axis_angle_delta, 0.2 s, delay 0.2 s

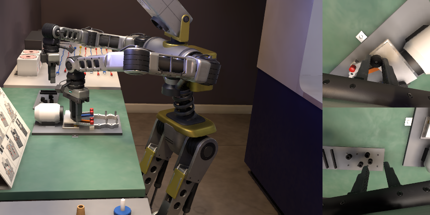R 439 -340 1032, 0 0 -100, 15 99 0, 35. L 446 -55 958, 0 0 -100, 20 -98 0, 27. Base. Camera 1033 1367 1547, -54 -78 -33, -83 55 7

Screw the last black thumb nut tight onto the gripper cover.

right position: 0.0 0.0 0.0
left position: 0.1 0.0 0.0; rotation: 0.00 0.00 -1.00 51.7; gripper: 1.5
base: 0.0 0.0 0.0
